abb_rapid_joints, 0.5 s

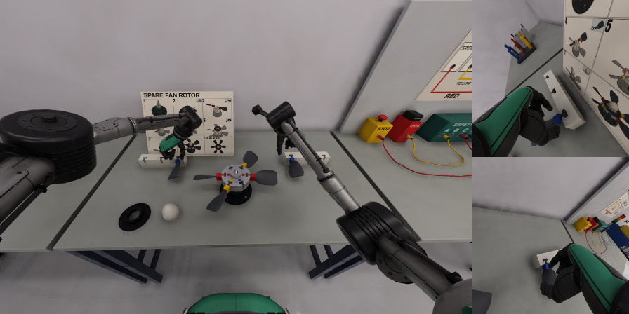R joints 48 14 -32 85 -4 -104 67, 598 -191 128, 1 -1 -100, 68 -73 2, 19, tips 15 23 124, 15 71 125, 7 43 74, -10 40 66, -21 39 59. L joints 92 19 -112 53 72 -92 127, 609 257 75, 0 0 -100, 1 -100 0, 19, tips 15 -23 124, 15 -71 126, 6 -44 74, -10 -40 66, -21 -39 60. Torso joints 296. Base. Head 0 39. Camera 117 0 537, 73 0 -69, 0 -100 0
T_ROB_R: MoveAbsJ [47.6,14.0,-32.4,84.7,-3.9,-103.8,67.0], vmax, fine, tool0;
T_ROB_R: g_MoveTo 18.9;
T_ROB_R: Set_thumb [15.3,23.2,124.1];
T_ROB_R: Set_index [14.8,70.9,125.1];
T_ROB_R: Set_middle [6.7,43.3,74.0];
T_ROB_R: Set_ring [-10.3,40.5,65.8];
T_ROB_R: Set_little [-21.3,39.4,59.2];
T_ROB_L: MoveAbsJ [91.8,19.3,-112.4,52.8,72.3,-91.9,127.4], vmax, fine, tool0;
T_ROB_L: g_MoveTo 19.2;
T_ROB_L: Set_thumb [14.6,-23.1,124.2];
T_ROB_L: Set_index [15.0,-71.1,125.8];
T_ROB_L: Set_middle [6.2,-43.5,74.0];
T_ROB_L: Set_ring [-10.3,-40.2,66.1];
T_ROB_L: Set_little [-21.4,-39.2,59.8];
Set_torso [296.5];
Set_base [0.0,0.0,0.0];
Set_head [0.1,39.0];

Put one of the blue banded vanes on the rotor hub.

T_ROB_R: MoveAbsJ [52.5,9.9,-30.7,71.1,-9.3,-108.6,81.3], vmax, fine, tool0;
T_ROB_R: g_MoveTo 19.0;
T_ROB_R: Set_thumb [15.4,22.7,124.1];
T_ROB_R: Set_index [14.7,69.9,125.0];
T_ROB_R: Set_middle [6.6,43.5,73.9];
T_ROB_R: Set_ring [-10.3,40.3,65.7];
T_ROB_R: Set_little [-21.3,39.4,58.9];
T_ROB_L: MoveAbsJ [91.7,19.2,-112.4,52.6,72.3,-91.8,127.4], vmax, fine, tool0;
T_ROB_L: g_MoveTo 19.8;
T_ROB_L: Set_thumb [14.7,-22.6,124.5];
T_ROB_L: Set_index [14.8,-70.8,125.8];
T_ROB_L: Set_middle [6.6,-43.9,73.7];
T_ROB_L: Set_ring [-10.4,-40.5,66.2];
T_ROB_L: Set_little [-21.2,-39.2,60.0];
Set_base [0.0,0.1,0.0];
